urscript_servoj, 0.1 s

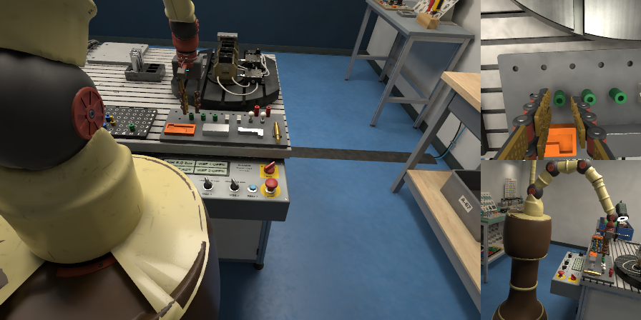R joints 17 34 34 77 0 34 -4, 626 -181 968, -1 0 -100, -23 -97 0, 28. Torso joints 410. Base. Camera -250 -154 1505, 72 -18 -67, -21 -98 4
servoj([0.2978, 0.6021, 0.6008, 1.3382, 0.0043, 0.6017, -0.0690])
rq_move(201)
set_torso([0.410])
set_base([0.000, 0.000, 0.0000])

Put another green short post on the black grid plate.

servoj([0.2970, 0.6068, 0.6022, 1.3353, 0.0035, 0.5972, -0.0670])
